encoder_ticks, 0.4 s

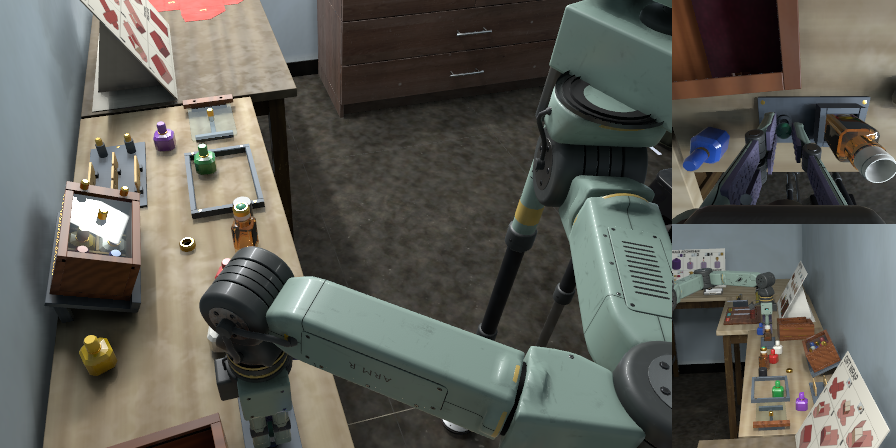R joints -55 93 86 109 86 93 142, 700 0 48, 0 0 -100, -29 -96 0, 18. Torso joints 618. Camera 804 322 699, -38 -62 -69, -85 52 0
1427,3102,3029,3289,3031,3103,3668,18,618

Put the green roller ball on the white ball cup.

1430,3134,2988,3277,2988,3133,3672,15,618
